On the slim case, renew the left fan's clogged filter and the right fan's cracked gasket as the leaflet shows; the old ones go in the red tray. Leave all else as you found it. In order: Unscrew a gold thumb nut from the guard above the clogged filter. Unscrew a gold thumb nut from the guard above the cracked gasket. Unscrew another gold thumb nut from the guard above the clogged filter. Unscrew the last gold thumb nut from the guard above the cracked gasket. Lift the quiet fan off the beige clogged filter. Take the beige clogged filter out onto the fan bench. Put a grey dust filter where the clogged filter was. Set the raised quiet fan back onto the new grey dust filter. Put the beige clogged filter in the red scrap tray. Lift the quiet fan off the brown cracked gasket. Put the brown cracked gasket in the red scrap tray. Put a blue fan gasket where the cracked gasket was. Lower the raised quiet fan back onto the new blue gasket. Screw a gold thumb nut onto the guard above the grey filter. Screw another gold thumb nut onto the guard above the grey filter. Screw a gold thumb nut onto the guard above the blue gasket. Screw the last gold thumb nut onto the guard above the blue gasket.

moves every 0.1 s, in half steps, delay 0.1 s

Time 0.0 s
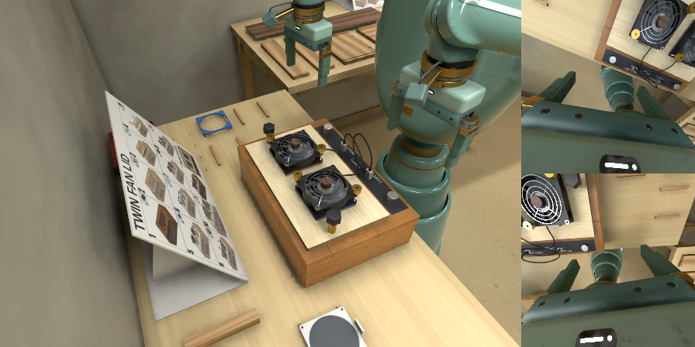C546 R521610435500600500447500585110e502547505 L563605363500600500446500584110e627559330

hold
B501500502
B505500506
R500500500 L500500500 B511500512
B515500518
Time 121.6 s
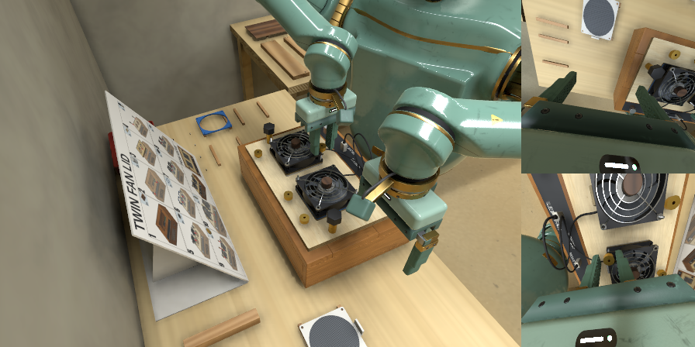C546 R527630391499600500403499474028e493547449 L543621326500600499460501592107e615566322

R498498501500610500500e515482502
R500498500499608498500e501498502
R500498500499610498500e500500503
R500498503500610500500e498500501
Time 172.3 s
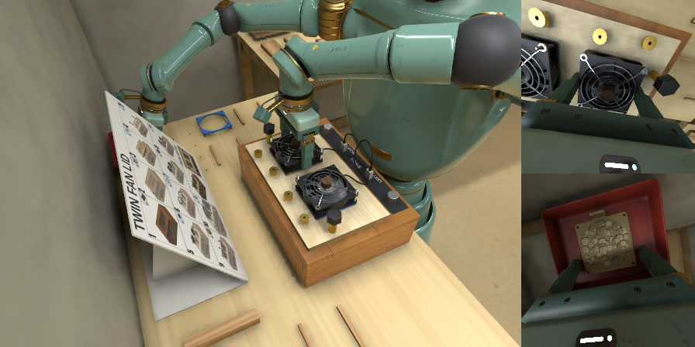C546 R406665442461591483460500592102e471602507 L513636396500600500461500592091e569560356

L501498502500500500490
R503498500 L501498502500500500490
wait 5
R501486502 L502486499
R503470503 L502472499
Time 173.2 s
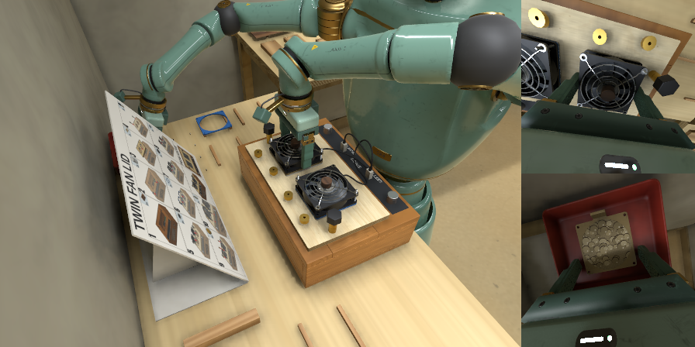C546 R406665442461591484460500592102e471602507 L513636396500600500461500592091e569559356

R504450502 L502464499
R506436500 L502460499
R524426503502500496500 L500456500
R548420503503500492504 L503456500
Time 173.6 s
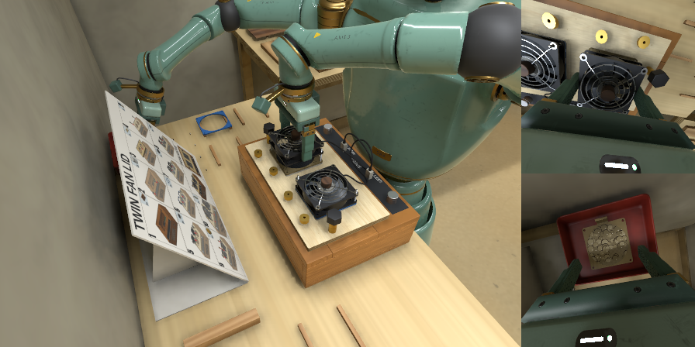C546 R407654442462591484460500592102e472598510 L513628396500600500461500592091e571555356

R565422499505500490500 L513464491
R577432491505500490497 L524472479
R589448483504500489500e504474507 L533482468
R600460481505500488500 L539490463
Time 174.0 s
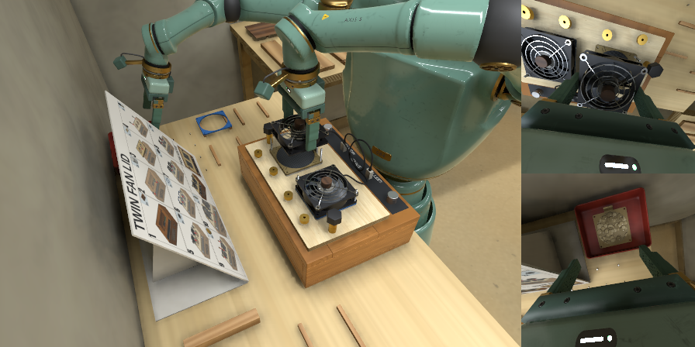C546 R422638441467593486460500592103e474592513 L516621393500600500461500592091e577552353

R605464480506500489500 L541494462
R605466480505500490500 L541498462
R606466481504500489500 L542498460
R609466482505500488500 L545496460
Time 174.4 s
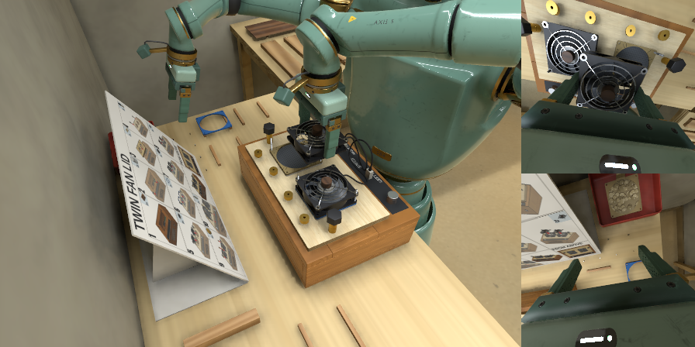C546 R444630437474596489460500592103e474588513 L525620384500600500461500592091e586550344

R608466480505500488505 L545496460
R606466476505500488500 L544496462
R604472470505500488500 L542496463
R605476461505500488500 L541496462
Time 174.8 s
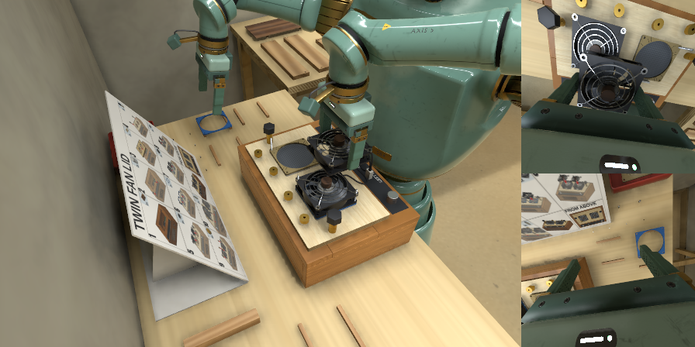C546 R467622432481598492460500592108e472581506 L534619375500600500461500592091e596550337

R600480450505500488500 L541498462
R593486439505500488500 L541498464
R587494432505500488500 L541498462
R583500427504500489500 L539496463
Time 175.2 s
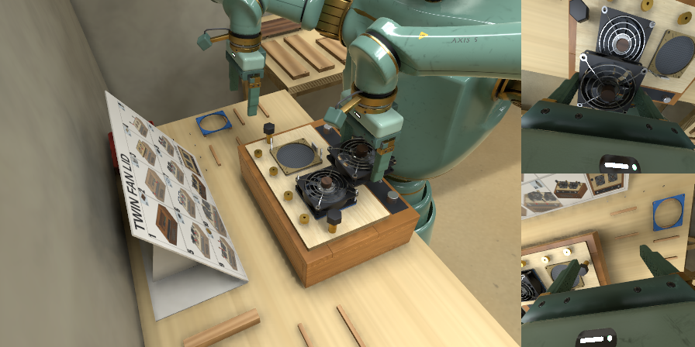C546 R488619421489599496460499592108e471572489 L543619367500600500461500592091e607552332

R580506422504500489500 L536496466
R578510419504500489500 L533498471
R576508423504500489500 L526500478
R569504436502500490500 L518500484
